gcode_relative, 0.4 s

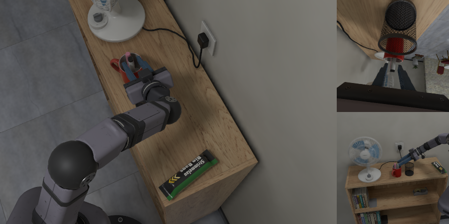R 581 7 1210, 60 63 -49, -73 69 0, 37. Camera 80 -293 2202, 36 13 -92, 33 -94 0

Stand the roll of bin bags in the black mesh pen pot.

G91 G1 X-29.2 Y-29.5 Z42.7 A0.0 B0.6 C-1.3 S49.6
